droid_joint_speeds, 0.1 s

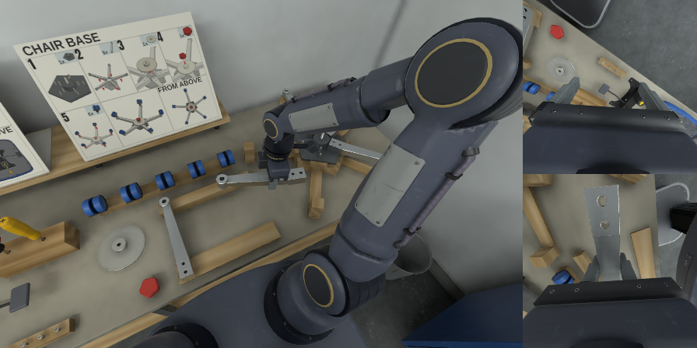R joints 2 14 2 122 -23 45 -58, 366 -217 932, 2 8 -100, -96 26 0, 33. L joints -21 -26 -36 110 -35 87 16, 227 424 1083, 0 0 -100, -48 88 0, 110. Torso joints 506. Base. Camera 36 -30 1508, 51 -24 -82, -43 -90 0

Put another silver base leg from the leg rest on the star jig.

[0.55, -0.03, 0.03, -0.25, 0.10, 0.20, -1.75, 1.00, 0.00, 0.00, 0.00, 0.00, 0.00, 0.00, 0.00, 0.00, 0.000, 0.000, 0.000, 0.00]
